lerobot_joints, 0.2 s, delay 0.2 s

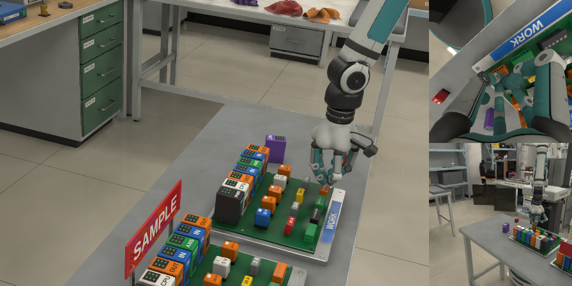R joints -33 24 135 0 20 32, 364 195 54, 0 0 -100, 100 0 0, 2, tips 0 -8 147, 26 -9 109, 6 6 147, -8 6 147, -25 -8 108. Torso joints 712. Base. Camera 301 1332 685, 25 -85 -46, -94 -32 8
{"j1.pos": -32.5, "j2.pos": 24.4, "j3.pos": 135.1, "j4.pos": 0.5, "j5.pos": 20.3, "j6.pos": 32.1, "grip.pos": 1, "thumb_x.pos": 0.0, "thumb_y.pos": -7.9, "thumb_z.pos": 147.0, "index_x.pos": 25.6, "index_y.pos": -8.5, "index_z.pos": 108.7, "middle_x.pos": 6.1, "middle_y.pos": 6.1, "middle_z.pos": 146.7, "ring_x.pos": -8.0, "ring_y.pos": 5.7, "ring_z.pos": 147.1, "little_x.pos": -25.4, "little_y.pos": -8.4, "little_z.pos": 108.1, "t1.pos": 712.1, "forward.pos": 0.0, "left.pos": 0.0, "turn_left.pos": 0.0}

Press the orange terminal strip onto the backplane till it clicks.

{"j1.pos": -32.2, "j2.pos": 27.7, "j3.pos": 134.6, "j4.pos": -0.2, "j5.pos": 17.5, "j6.pos": 32.4, "grip.pos": 0, "thumb_x.pos": 0.0, "thumb_y.pos": -7.2, "thumb_z.pos": 146.4, "index_x.pos": 25.7, "index_y.pos": -8.7, "index_z.pos": 108.9, "middle_x.pos": 4.8, "middle_y.pos": 6.3, "middle_z.pos": 146.6, "ring_x.pos": -6.7, "ring_y.pos": 5.4, "ring_z.pos": 146.7, "little_x.pos": -25.5, "little_y.pos": -7.9, "little_z.pos": 108.7, "t1.pos": 712.0, "forward.pos": 0.0, "left.pos": 0.0, "turn_left.pos": 0.0}
